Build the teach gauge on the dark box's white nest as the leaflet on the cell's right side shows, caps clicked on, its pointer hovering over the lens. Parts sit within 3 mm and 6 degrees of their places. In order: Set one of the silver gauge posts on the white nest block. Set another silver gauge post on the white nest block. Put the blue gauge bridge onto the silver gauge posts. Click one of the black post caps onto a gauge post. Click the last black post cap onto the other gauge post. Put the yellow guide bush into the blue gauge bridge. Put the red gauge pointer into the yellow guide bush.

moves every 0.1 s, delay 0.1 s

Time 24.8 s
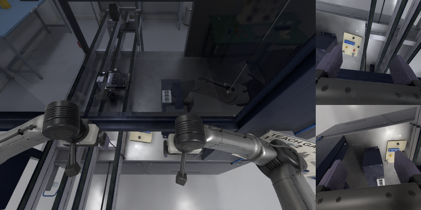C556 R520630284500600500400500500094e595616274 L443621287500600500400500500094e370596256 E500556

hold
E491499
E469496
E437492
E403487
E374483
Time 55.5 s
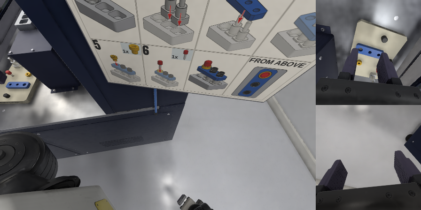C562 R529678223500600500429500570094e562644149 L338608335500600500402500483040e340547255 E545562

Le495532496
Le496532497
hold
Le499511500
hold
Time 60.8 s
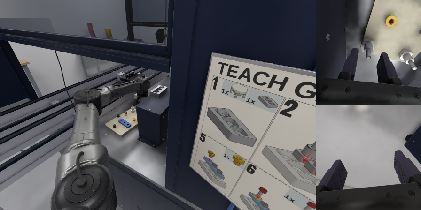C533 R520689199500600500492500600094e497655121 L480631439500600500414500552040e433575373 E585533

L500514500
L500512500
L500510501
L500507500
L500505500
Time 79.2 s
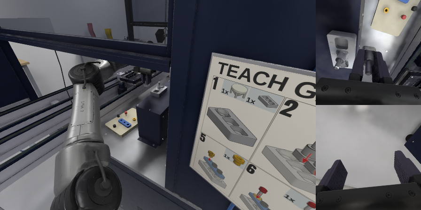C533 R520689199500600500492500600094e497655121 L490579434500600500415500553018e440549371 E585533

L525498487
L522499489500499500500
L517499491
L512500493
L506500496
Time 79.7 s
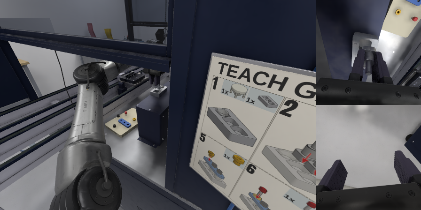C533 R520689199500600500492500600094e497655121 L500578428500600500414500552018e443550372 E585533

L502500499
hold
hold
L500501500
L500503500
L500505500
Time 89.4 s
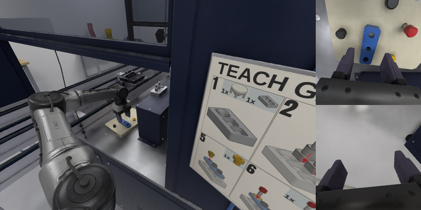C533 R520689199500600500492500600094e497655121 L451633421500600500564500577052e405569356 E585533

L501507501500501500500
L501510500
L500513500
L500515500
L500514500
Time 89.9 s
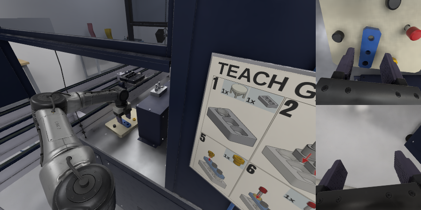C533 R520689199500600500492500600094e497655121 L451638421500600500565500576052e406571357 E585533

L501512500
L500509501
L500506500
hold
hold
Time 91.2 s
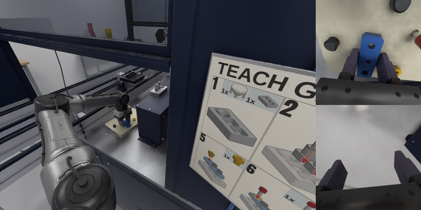C533 R520689199500600500492500600094e497655121 L451643421500600500565500576032e406572357 E585533

hold
hold
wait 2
L500495500
L500490500500499500500
L500483501
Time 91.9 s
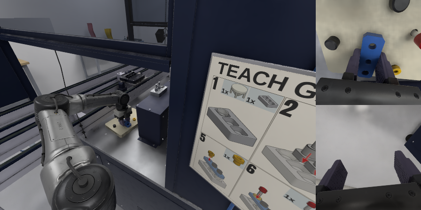C533 R520689199500600500492500600094e497655121 L451641421500600500565500576032e406572357 E585533

L500478501500498500500
L501473502500497500500
L502471502500495500500
L503471504500489500500
L504472505500484500500e503493502
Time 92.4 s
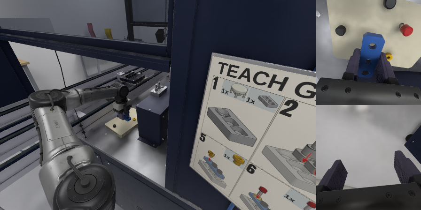C533 R520689199500600500492500600094e497655121 L452628422500600500557500582032e406566356 E585533

L506473507500482500500
L509474509500481500500
L511475511500481500500
L511475513500481500500
L512476514500481500500
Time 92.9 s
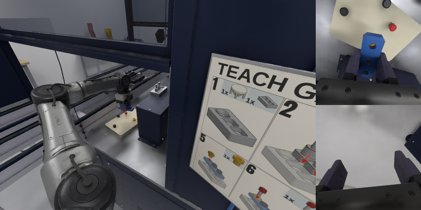C533 R520689199500600500492500600094e497655121 L456615427501600500527500596032e411563359 E585533

L513477514500481500500
L514478514500481500500
L513478513500481500500
L513478512500481500500
L513478512500481500500
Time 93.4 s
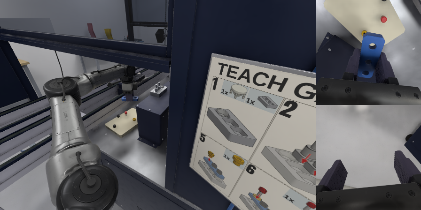C533 R520689199500600500492500600094e497655121 L463603434501600500493500600032e419559365 E585533

L513477512500481500500
L514477512500481500500
L516477511501481500500
L517477510501481500500
L518477509500481500500
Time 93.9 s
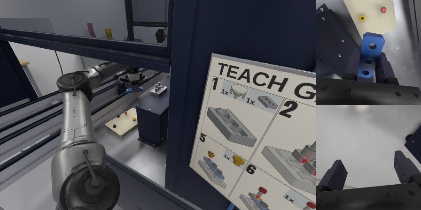C533 R520689199500600500492500600094e497655121 L471591440501600501460500592032e430556369 E585533

L518479509500481500500
L519480508500481500500
L520482506500482500500
L520484504500482500500
L520487503500482500500
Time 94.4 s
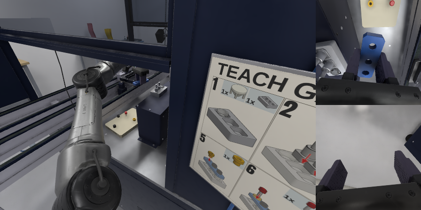C533 R520689199500600500492500600094e497655121 L480581443501600500432500573032e442555373 E585533

L522489500500483500500e518494502
L526491496500486500500e516491501
L526492493500489500500e512492500
L524495492500492499500
L519497493500494499500
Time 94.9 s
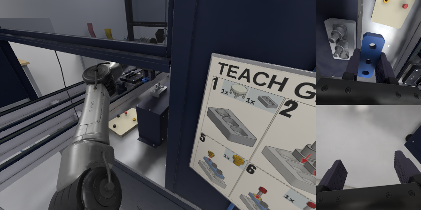C533 R520689199500600500492500600094e497655121 L493577441500600500417500555032e450552375 E585533

L513498495500496500500
L507498498
L503499499500499500500
hold
hold
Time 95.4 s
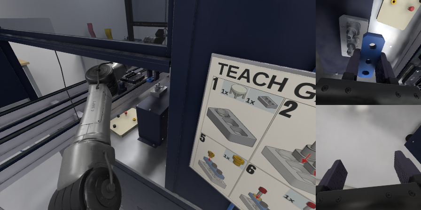C533 R520689199500600500492500600094e497655121 L496576439501600501414500552032e451552375 E585533

L501500500
L504500499
L507501497
L509501495500499500500
L511500494
L513500494500499500500
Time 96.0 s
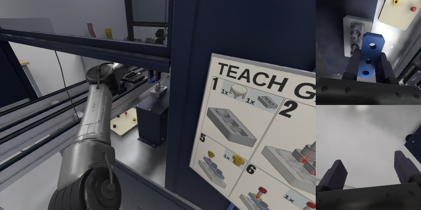C533 R520689199500600500492500600094e497655121 L499577438500600501414500551032e452552375 E585533

L512500494
L510501495500499500500e503494499
L507500496e501492498
L505500497e501493498
Le500496499
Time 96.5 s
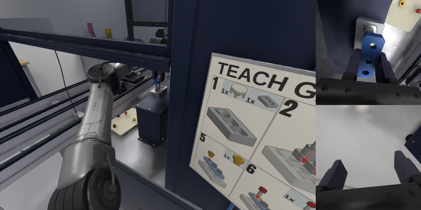C533 R520689199500600500492500600094e497655121 L504576435500600501413500550032e453550375 E585533

hold
hold
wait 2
L500500500
L500501500
L500502500
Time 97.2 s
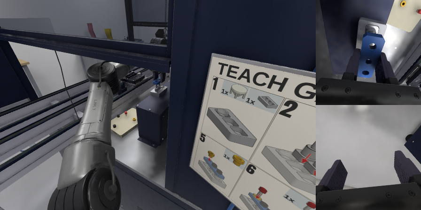C533 R520689199500600500492500600094e497655121 L505577435501600501413500550032e453549375 E585533

L500502500
hold
L500501500
L500502500
L500502500
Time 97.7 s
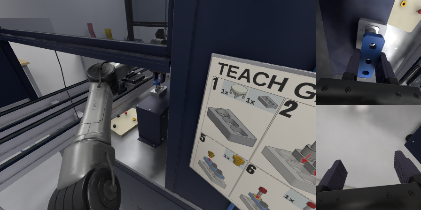C533 R520689199500600500492500600094e497655121 L505578435501600501413500550032e453550375 E585533

L500502500
hold
L500502501
hold
L500502500
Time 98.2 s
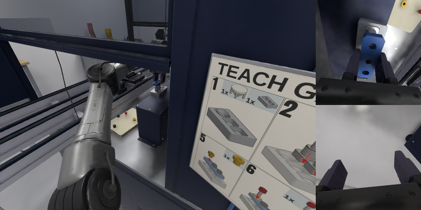C533 R520689199500600500492500600094e497655121 L505579435500600501413500550032e453550375 E585533

hold
L500501500
L500501500
L500502500
L500502500
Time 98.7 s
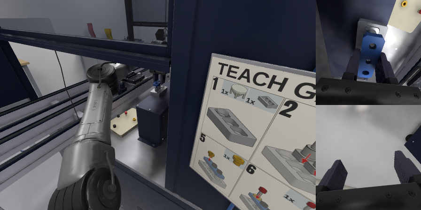C533 R520689199500600500492500600094e497655121 L505580435501600501413500550032e452551375 E585533

L500502500
L500502500
L500502500
hold
L500501500
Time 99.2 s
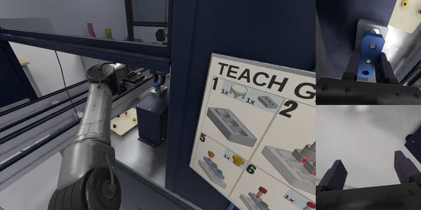C533 R520689199500600500492500600094e497655121 L505581435500600501413500550032e452551375 E585533

L500502501
hold
L500501500
L500502500
L500502500
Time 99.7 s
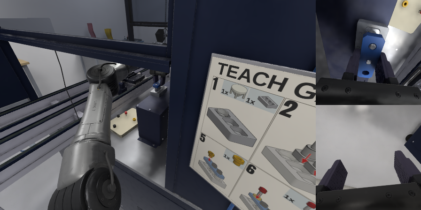C533 R520689199500600500492500600094e497655121 L505582435501600501413500550032e452551375 E585533

L500502500
L500502500
L500502500
hold
L500501500
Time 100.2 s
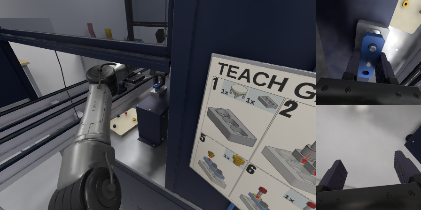C533 R520689199500600500492500600094e497655121 L505583435500600501413500550032e451552375 E585533

L500501500
L500502500
hold
L500501500
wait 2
L500501500500500500514
L500501500500500500511
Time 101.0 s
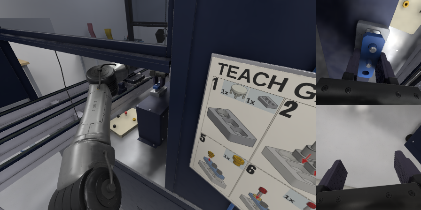C533 R520689199500600500492500600094e497655121 L505584435500600500413500550032e451552375 E585533

hold
hold
hold
hold
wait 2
L500494500
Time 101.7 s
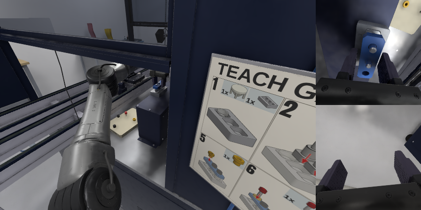C533 R520689199500600500492500600094e497655121 L505584435500600500413500550043e451552375 E585533

L500488500
L500484500
L498484500
L486488504
L473495507500501500500
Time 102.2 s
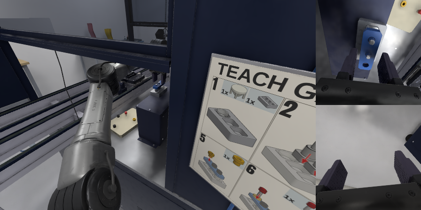C533 R520689199500600500492500600094e497655121 L503577436500600500413500550043e452550374 E585533

L466501508
L465505507500501500500
L467508505
L470510503500501500500
L473511499
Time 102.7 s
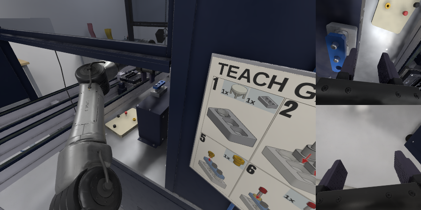C533 R520689199500600500492500600094e497655121 L486580439501600500414501551043e442550372 E585533

L474512496
L475515493
L475518491
L476520488
L476521487e474498486
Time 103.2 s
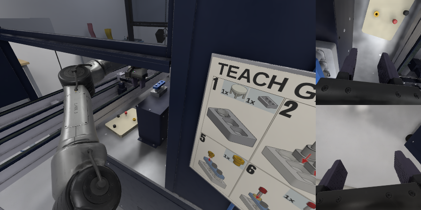C533 R520689199500600500492500600094e497655121 L473588435501600501414500552043e428550367 E585533

L477523486
L477523485
L478524485
L478525485
L479525486
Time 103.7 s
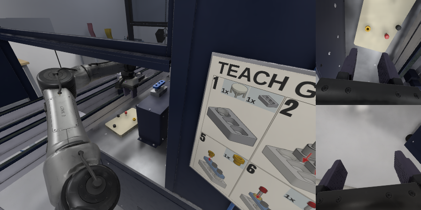C533 R520689199500600500492500600094e497655121 L461600428501600501414500552043e416551360 E585533

L479524487
L479524488
L479524489
L480525490
L481525490
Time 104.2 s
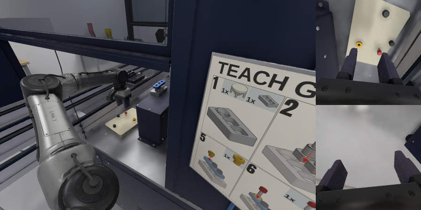C533 R520689199500600500492500600094e497655121 L451613422501600500414500552043e407554354 E585533

L482525490
L481525490
L482526490
L482527491
L485524492
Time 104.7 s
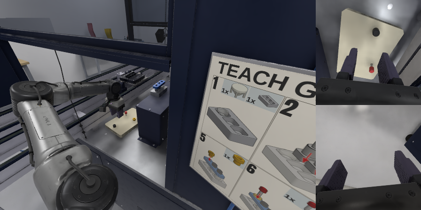C533 R520689199500600500492500600094e497655121 L440628416501600500414501552043e401558349 E585533

L487520493
L491514495
L494510496
L497506498
hold
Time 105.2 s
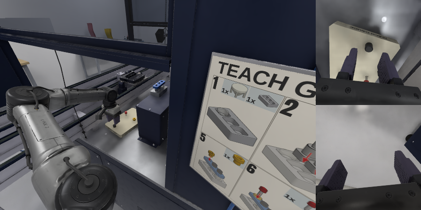C533 R520689199500600500492500600094e497655121 L437634414501600500414501552043e398560347 E585533

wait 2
L500501500
L499503500
L499506500
L500509500
L501511500
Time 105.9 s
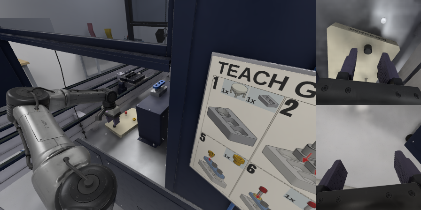C533 R520689199500600500492500600094e497655121 L437635414501600500414500552043e398561348 E585533

L500512500
L500512499
L499510499
L500507500
L499505500
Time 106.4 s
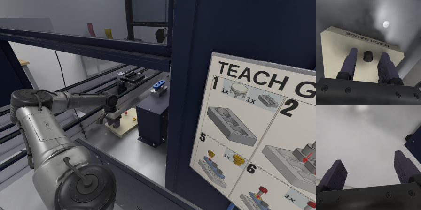C533 R520689199500600500492500600094e497655121 L437641414501600500414501552043e399563349 E585533

L500503500
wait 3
L500500500500500500460
L500500500500500500460
L500500500500500500460
hold
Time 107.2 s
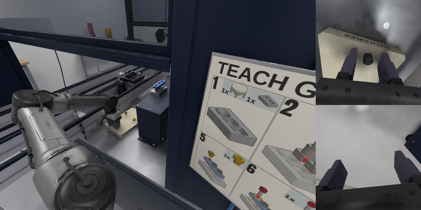C533 R520689199500600500492500600094e497655121 L437642414501600500414500552042e399564349 E585533

L500500500500500500462
hold
hold
hold
hold
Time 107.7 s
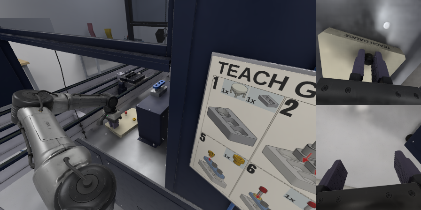C533 R520689199500600500492500600094e497655121 L437642414501600500414500552017e399564349 E585533

hold
L500495500
L500490500
L501484500
L502480501
L503475502
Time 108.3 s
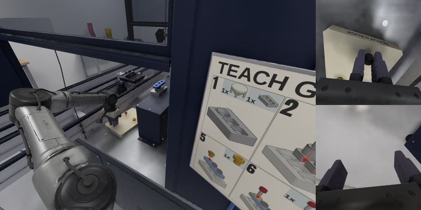C533 R520689199500600500492500600094e497655121 L437636414501600501414500552017e399561348 E585533

L505473503
L508473505
L512474507
L516474510e509494508
L518475511e511495510
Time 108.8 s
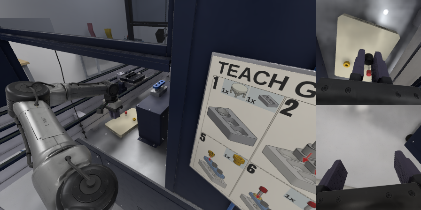C533 R520689199500600500492500600094e497655121 L442622417501600500414500552017e401556349 E585533

L520476512e514493512
L522477512e515494513
L523477513
L523477513
L521477513
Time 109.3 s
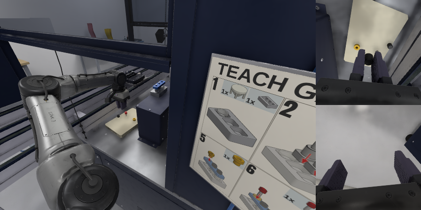C533 R520689199500600500492500600094e497655121 L453611423501600500414500552017e409553355 E585533

L520477512
L520476513
L520474513
L521474514
L522474515
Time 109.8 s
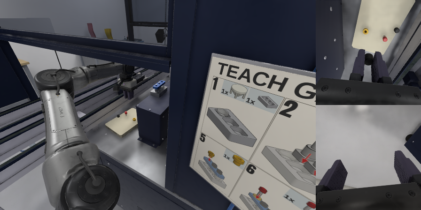C533 R520689199500600500492500600094e497655121 L463598430501600500414501552017e418550362 E585533

L522475515500500501500
L520477514
L513486509
L505495503
hold
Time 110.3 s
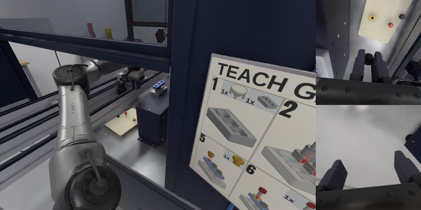C533 R520689199500600500492500600094e497655121 L471589435500600500414500551017e428549367 E585533

hold
hold
Le498508501
Le498514503
Le498517504
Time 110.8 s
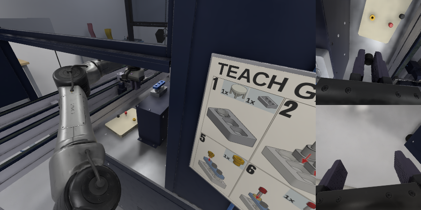C533 R520689199500600500492500600094e497655121 L471589435500600500414500552017e427552367 E585533

L500500500
hold
hold
L509492505
L518484510
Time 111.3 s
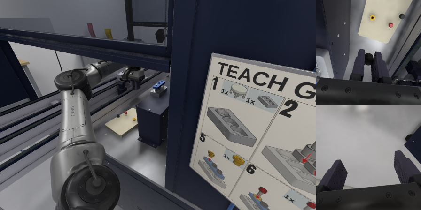C533 R519689199500600500492500600094e497655121 L472587436500600500414500551017e428554368 E585533

L524481512500501500500
L523483510
L523486506
L522490503e521496505
L524492500e519493503
